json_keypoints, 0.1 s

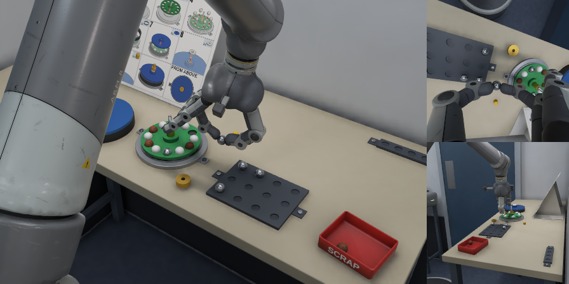R 619 143 90, -5 19 -98, -21 96 19, 12, tips 0 -21 158, 30 105 172, 0 14 160, -30 100 174. Camera -36 -309 701, 64 46 -61, 58 -81 0
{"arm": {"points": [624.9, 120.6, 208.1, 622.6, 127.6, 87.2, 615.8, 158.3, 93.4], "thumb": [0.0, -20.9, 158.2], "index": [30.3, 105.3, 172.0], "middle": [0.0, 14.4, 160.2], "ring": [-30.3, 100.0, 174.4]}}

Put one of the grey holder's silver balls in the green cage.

{"arm": {"points": [646.6, 163.4, 223.4, 641.7, 177.1, 103.9, 635.2, 195.5, 108.0], "thumb": [0.0, -14.9, 155.1], "index": [30.3, 108.7, 169.5], "middle": [0.0, 5.5, 155.8], "ring": [-30.3, 99.7, 174.6]}}
